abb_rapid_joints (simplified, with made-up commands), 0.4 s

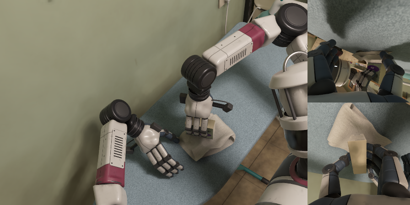R joints 144 26 83 105 -66 -89 -35, 551 -64 955, -1 0 -100, -38 92 0, 30, tips 0 -24 145, 23 23 147, 0 23 147, -23 23 147. L joints 114 22 100 73 -50 -106 -167, 568 49 910, -64 -30 -70, 59 -78 -21, 110, tips 0 65 145, 23 -63 147, 0 -63 147, -23 -63 147. Torso joints 69. Camera 191 434 1796, 49 -43 -76, -75 -65 -11
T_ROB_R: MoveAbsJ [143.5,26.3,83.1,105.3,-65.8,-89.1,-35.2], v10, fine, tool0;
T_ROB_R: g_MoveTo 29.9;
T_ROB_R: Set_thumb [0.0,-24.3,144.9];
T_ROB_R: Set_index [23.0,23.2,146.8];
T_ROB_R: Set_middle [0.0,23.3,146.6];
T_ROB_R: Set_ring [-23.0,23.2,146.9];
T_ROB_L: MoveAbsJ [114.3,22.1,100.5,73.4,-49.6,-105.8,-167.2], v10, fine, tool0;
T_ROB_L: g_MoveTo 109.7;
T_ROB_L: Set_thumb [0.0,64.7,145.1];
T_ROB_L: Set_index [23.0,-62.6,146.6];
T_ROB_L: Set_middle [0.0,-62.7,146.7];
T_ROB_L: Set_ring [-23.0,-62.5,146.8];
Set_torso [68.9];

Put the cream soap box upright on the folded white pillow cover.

T_ROB_R: MoveAbsJ [142.9,26.3,82.3,105.9,-66.7,-88.0,-34.9], v30, fine, tool0;
T_ROB_R: g_MoveTo 15.5;
T_ROB_R: Set_thumb [0.0,-15.7,142.5];
T_ROB_R: Set_index [23.0,18.3,145.7];
T_ROB_R: Set_middle [0.0,19.7,145.7];
T_ROB_R: Set_ring [-23.0,19.2,145.9];
T_ROB_L: MoveAbsJ [114.3,21.9,100.3,73.2,-49.6,-106.1,-167.0], v10, fine, tool0;
T_ROB_L: g_MoveTo 109.5;
T_ROB_L: Set_thumb [0.0,64.1,145.0];
T_ROB_L: Set_index [23.0,-62.9,146.5];
T_ROB_L: Set_middle [0.0,-63.1,146.6];
T_ROB_L: Set_ring [-23.0,-62.8,146.7];
